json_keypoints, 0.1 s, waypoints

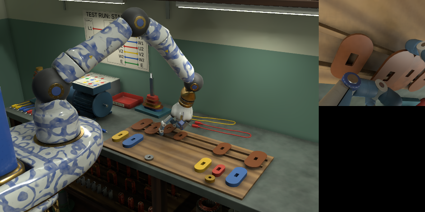R 519 -143 31, 0 35 -94, 0 94 35, 84, tips 0 28 101, 54 28 146, -55 28 146. Base. Camera -528 -857 693, 73 55 -39, 59 -81 -3
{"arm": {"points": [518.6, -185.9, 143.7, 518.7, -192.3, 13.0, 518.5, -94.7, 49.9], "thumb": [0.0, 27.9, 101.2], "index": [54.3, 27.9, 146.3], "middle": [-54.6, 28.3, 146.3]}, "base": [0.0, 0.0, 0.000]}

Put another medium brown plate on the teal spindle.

{"arm": {"points": [519.5, -172.6, 188.2, 520.4, -170.8, 60.2, 532.7, -88.3, 92.7], "thumb": [0.0, 27.6, 100.7], "index": [42.2, 25.5, 146.4], "middle": [-43.6, 25.5, 147.0]}, "base": [0.0, -0.1, 0.000]}
